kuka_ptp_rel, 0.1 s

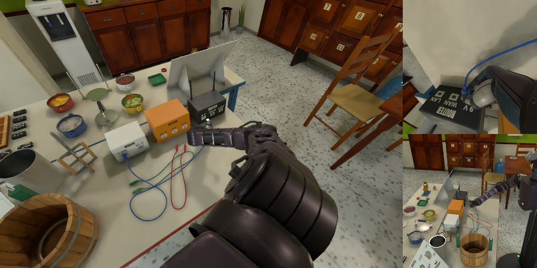R joints 16 53 -43 75 0 -67 -72, 422 -542 58, 36 -93 -2, 1 3 -100, 2, tips 15 28 104, 14 48 105, 6 38 52, -9 36 47, -18 35 43. Torso joints 751. Base. Head -52 51. Camera 97 -64 687, 39 -50 -78, -79 -61 0

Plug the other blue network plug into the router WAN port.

PTP_REL {A1 -0.01, A2 0.01, A3 -0.03, A4 0.03, A5 0.00, A6 -0.08, A7 -0.07}
GRIP(0.4)
